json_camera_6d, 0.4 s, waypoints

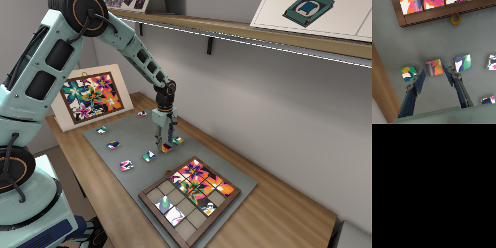R -99 86 838, -6 83 56, -67 38 -64, 58. Base. Camera 598, 6 -83 -56
{"arm": {"position": [-0.099, 0.086, 0.838], "rotation": [0.741, 0.412, -0.531, -0.669, 0.379, -0.639], "gripper": 0.058}, "base": [0.000, 0.000, 0.000]}

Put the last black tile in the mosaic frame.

{"arm": {"position": [-0.101, 0.101, 0.847], "rotation": [0.741, 0.414, -0.529, -0.669, 0.380, -0.639], "gripper": 0.058}, "base": [0.000, 0.000, 0.000]}
